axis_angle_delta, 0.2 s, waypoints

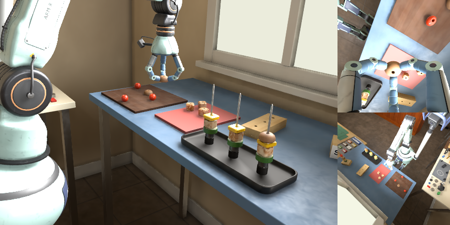R 406 127 134, -1 0 -100, 99 17 -1, 30, tips 0 -24 132, 19 11 132, -20 11 132. Base. Camera -32 -816 405, 41 84 -35, 90 -43 3

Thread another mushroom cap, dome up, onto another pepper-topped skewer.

position: 0.8 -5.0 2.0; rotation: -0.99 0.11 -0.07 0.5; gripper: 1.6; thumb: 0.0 0.5 -0.3; index: -0.7 -0.5 -0.4; middle: 0.8 -0.4 -0.4
